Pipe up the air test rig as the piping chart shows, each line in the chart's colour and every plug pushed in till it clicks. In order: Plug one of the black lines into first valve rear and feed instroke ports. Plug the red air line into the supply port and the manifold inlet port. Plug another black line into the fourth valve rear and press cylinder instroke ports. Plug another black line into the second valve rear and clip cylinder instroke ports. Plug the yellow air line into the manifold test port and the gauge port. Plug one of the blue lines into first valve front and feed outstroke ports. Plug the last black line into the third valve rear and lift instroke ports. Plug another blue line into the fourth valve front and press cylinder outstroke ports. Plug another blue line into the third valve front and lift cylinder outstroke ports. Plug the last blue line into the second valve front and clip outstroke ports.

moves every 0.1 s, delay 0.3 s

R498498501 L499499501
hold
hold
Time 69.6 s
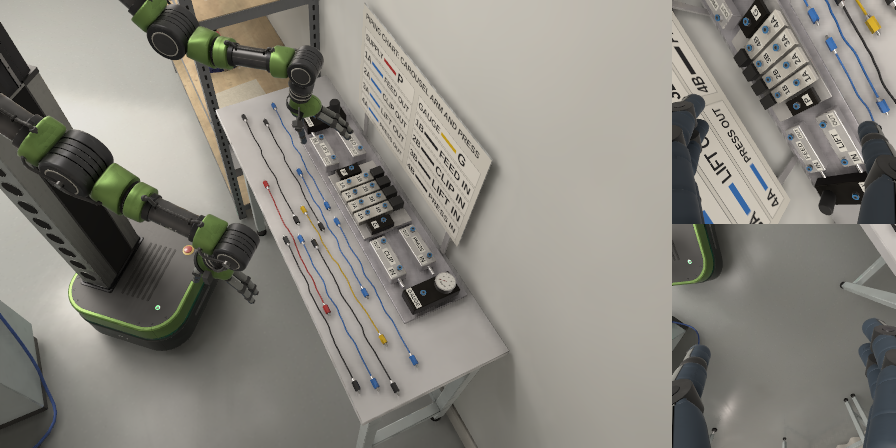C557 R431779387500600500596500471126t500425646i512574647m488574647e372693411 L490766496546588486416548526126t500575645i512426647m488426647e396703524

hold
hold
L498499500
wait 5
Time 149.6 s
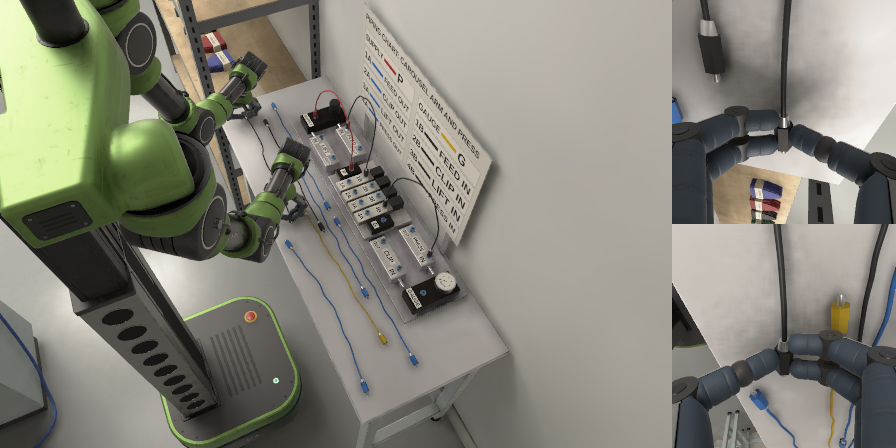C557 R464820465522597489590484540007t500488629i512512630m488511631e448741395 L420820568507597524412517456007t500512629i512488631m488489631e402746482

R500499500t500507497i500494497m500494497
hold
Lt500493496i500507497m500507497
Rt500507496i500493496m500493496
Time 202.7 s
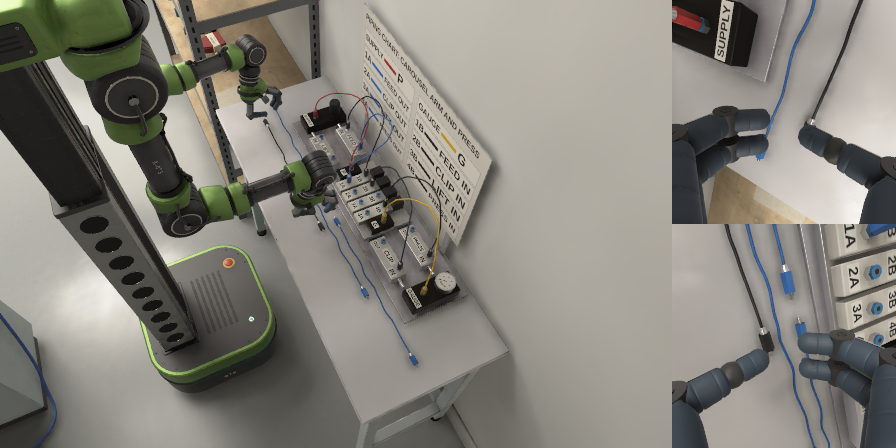C557 R487809461529594516590468528022t500480630i512519631m488519631e413736415 L441809562533593515423536447022t500520630i512481630m488481630e366736515

L496508502507503508500
R498503499
hold
hold
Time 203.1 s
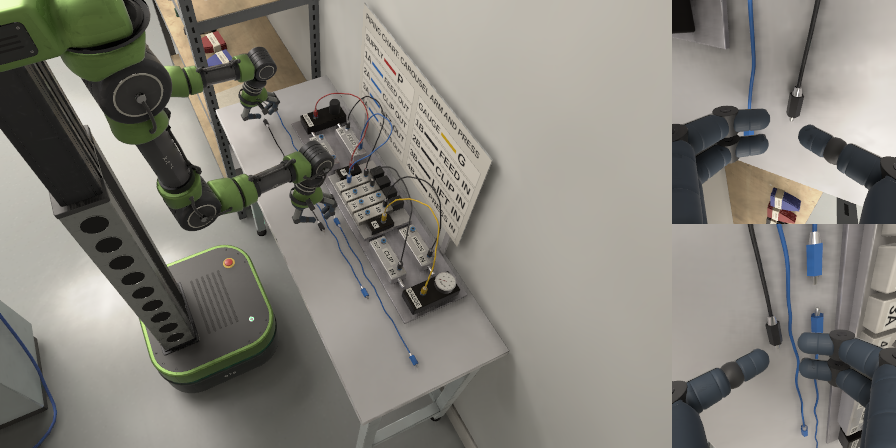C557 R486815460531595496588473538022t500480630i512519631m488519631e418735419 L437815565517595526414527457022t500520630i512481630m488481630e370735517

L499500499
hold
hold
R502513499499500507500 L502512498497500508500t500498500i500502500m500503500
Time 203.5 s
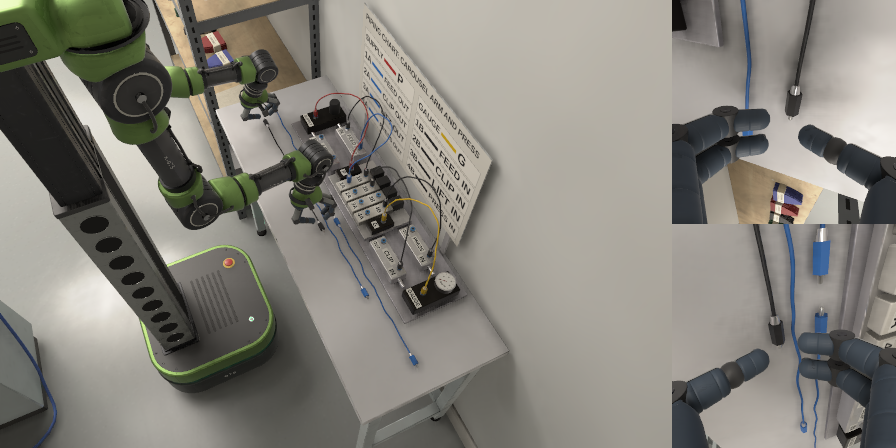C557 R486815460531595495588473539022t500480630i512519631m488519631e418735419 L437815565516595527414527457022t500520630i512481630m488481630e370735517

R503525499499499512500t500504498i500497499m500497499 L504522496494499515500t500496498i500502499m500502499
R504528499499499513500t500503500i500498500m500498500 L505525496493499517500t500498499i500502500m500502500
R501522499t500505498i500496499m500496499 L504519497493499515500t500495498i500503499m500503499
R494512497t500499500i500500501m500500501 L500512497t500500501i500501501m500501501
R485505493t500499500i500500501 L498506498497500505500t500497499i500502500m500502500
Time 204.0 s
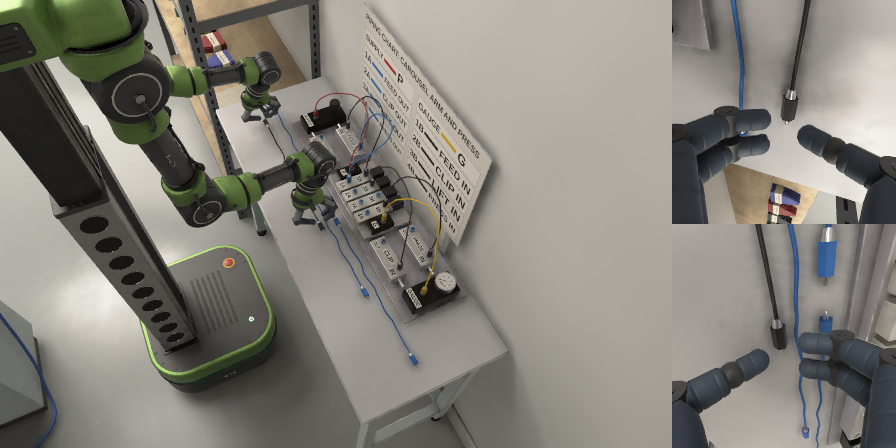C557 R487820459524597494590480539019t500481629i512518630m488518630e424734423 L438820564507597524412518456018t500518629i512482630m488483630e379734522

R478501490t500499501i500501500 L496504498t500502501i500500501m500499501
R478500490499500500500t500500501
R484501494495501503500 L498502499
R493502498491501506500
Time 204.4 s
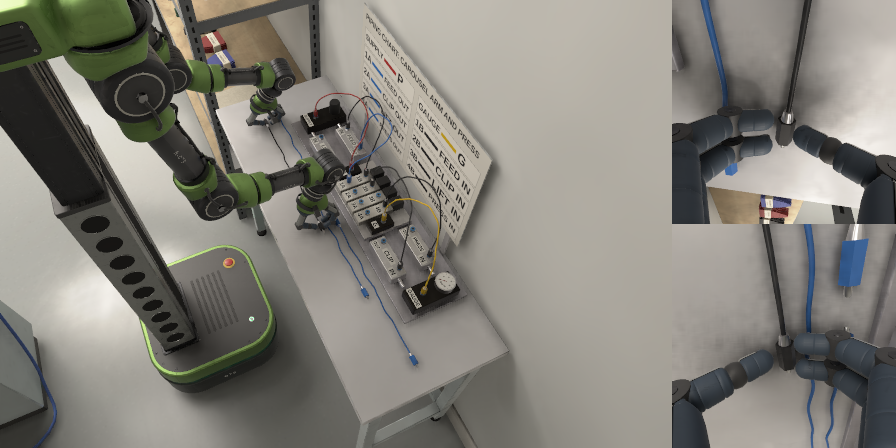C557 R485825459519598494590485540017t500482629i512517631m488516631e423734422 L438824563497598519411506455014t500515628i512484630m488484630e385733525

R498502501492501506500
hold
R499499500498500502500
L499499499
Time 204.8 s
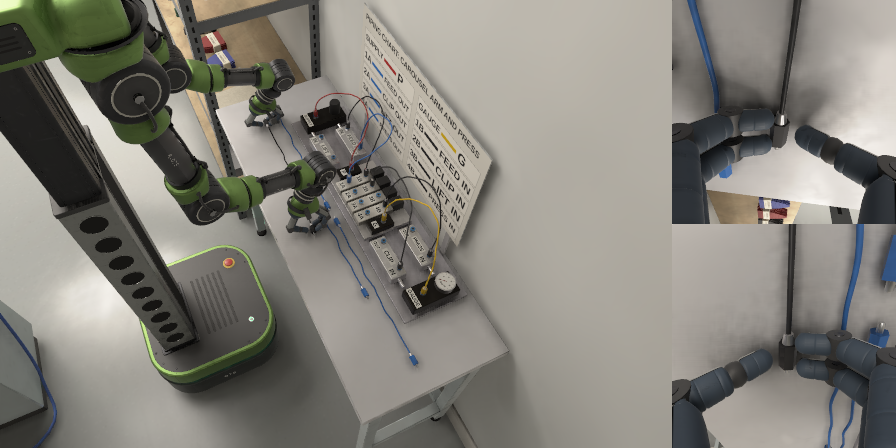C557 R480825456516598488591490540017t500483629i512517630m488517631e425734424 L437825563496598519411505455016t500517629i512484631m488484631e386732525

hold
hold
hold
hold
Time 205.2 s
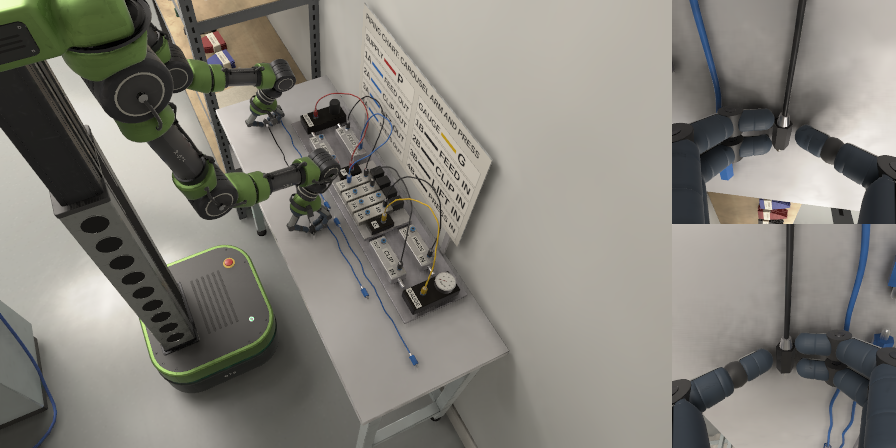C557 R480825457513598485591494540017t500483629i512517630m488517631e426734425 L438825563496598519411505455016t500517629i512484631m488483631e386732525

R500500499 L500500500
R500500499
hold
hold
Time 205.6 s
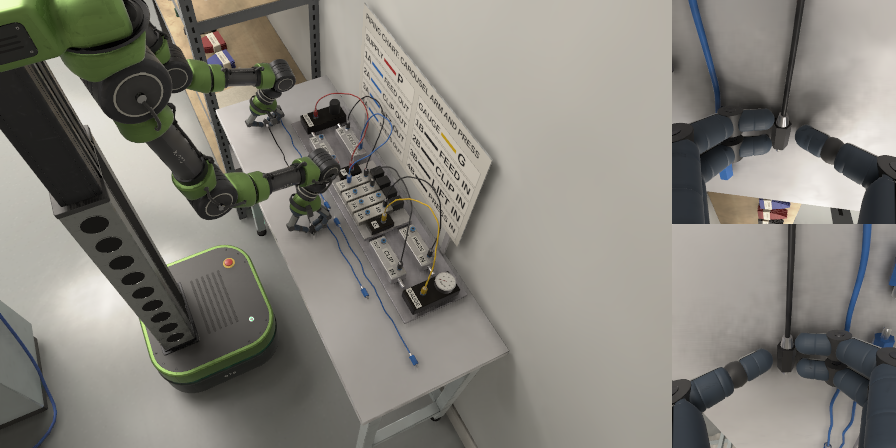C557 R480825457513598485591494540017t500483629i512517630m488517631e426734425 L438825563496598519411505455016t500517629i512484631m488483631e386732525

hold
R500500500t500505500i500495500m500494499 L500500500t500495500i500505500m500505500
R500501501 L501501500
R500502502t500505500 L501502501i500505500m500505500
R500502502i500498500m500495500 L501502500i500505500m500505500
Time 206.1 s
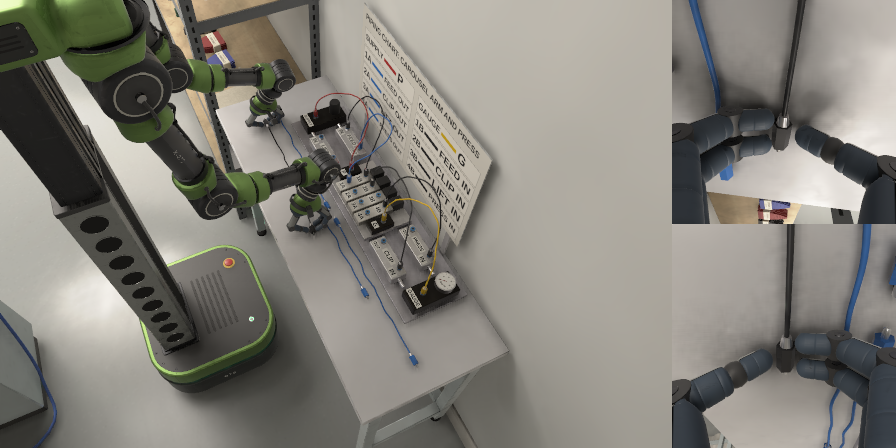C557 R480825457513598485591494540016t500483629i512516630m488516631e426734425 L438825563496598519411505455015t500517629i512485631m488484631e386732525

Rt500499500i500501500m500498500 Lt500497498i500502498m500503498
Rt500503498i500497499m500498499 Lm500502498
R500500501 L500500500501500499500t500496498i500502498m500502498
R500497501501500498500t500504499 L501497500501500498500i500502500
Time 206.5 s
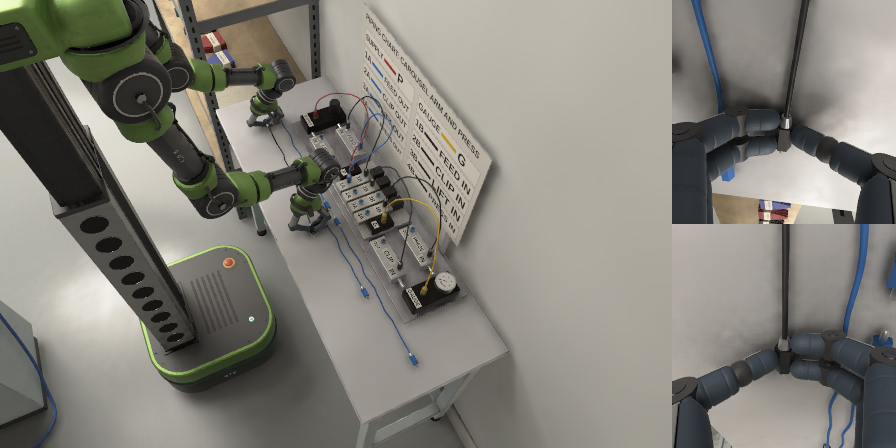C557 R480825457513598485591494540008t500487629i512513631m488511631e427734425 L438825563497598519411505455008t500513629i512489631m488488631e387732525

R499488502503500494500 L501488498503500494500
R497480502504500491500i500497499m500498499 L500479496505500491500
R496475502505500489500t500504498i500496498m500497498 L499474495505500489500i500504498m500503498
R496476502505500490500m500496498 L499475495505500490500t500497499
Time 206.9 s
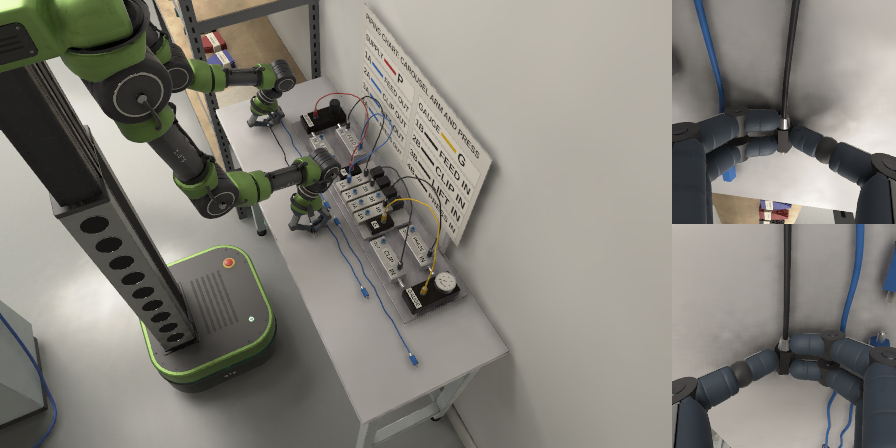C557 R481825458515598486591492540008t500488629i512513631m488511631e425734425 L439825564499598520411508455007t500512628i512488631m488488630e385733525

R497483501503500493500t500505498i500495498 L499483497503500493500t500496498m500504498
R499491501502500496500t500505497m500495497 L500492498502500496500i500504498
Lt500495498i500505498m500505498
Rt500506497i500494498m500494497 Li500505497
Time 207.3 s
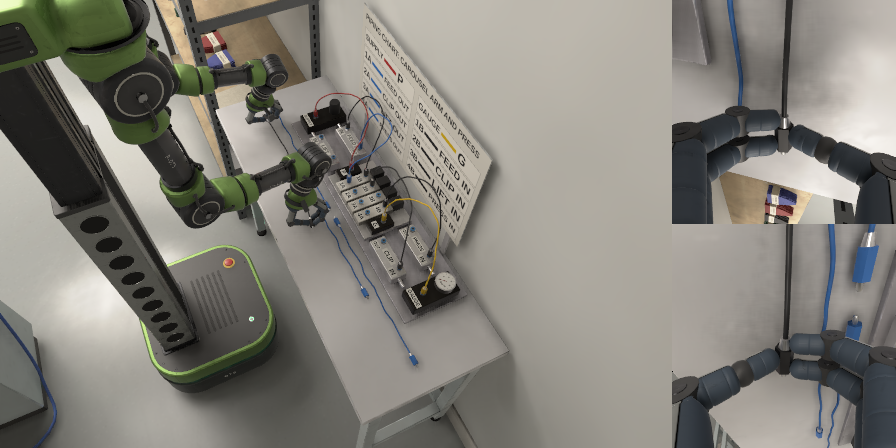C557 R480817458525596491590480539007t500488629i512513630m488511631e417735419 L439817562509596525412520456006t500512628i512489630m488488630e376735519

Lt500494497i500506497
Rt500507496i500494497m500493496 Lm500506497
hold
Rt500508496i500493496m500492496 Lt500493496i500507496m500507496
